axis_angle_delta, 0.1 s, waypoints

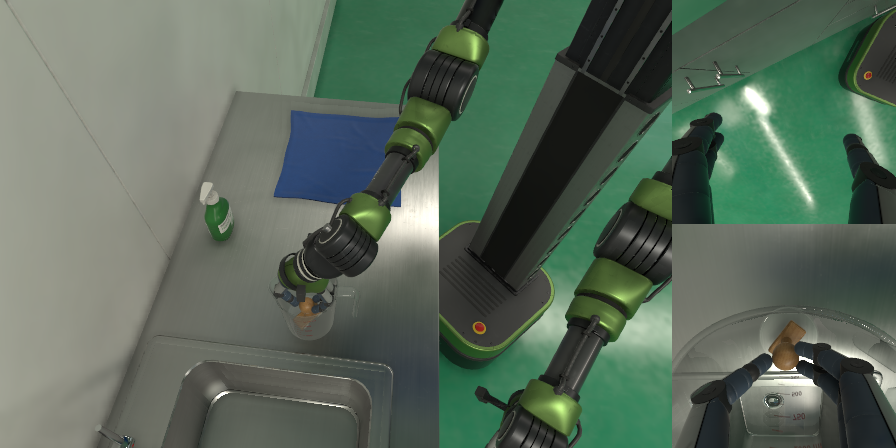R 751 -34 999, 2 -3 -100, -74 67 -3, 24, tips 0 -21 146, 12 20 146, -12 20 147. L 585 366 884, 3 1 -100, -96 -27 -3, 126, tips 0 75 145, 12 -74 147, -12 -74 147. Camera 923 295 1806, -34 -45 -83, -79 61 -1

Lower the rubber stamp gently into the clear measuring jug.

right position: 0.0 0.0 0.4; gripper: 2.9; thumb: 0.0 -0.2 0.0; index: 0.0 0.2 0.0; middle: 0.0 0.3 -0.1
left position: 0.0 0.0 0.1
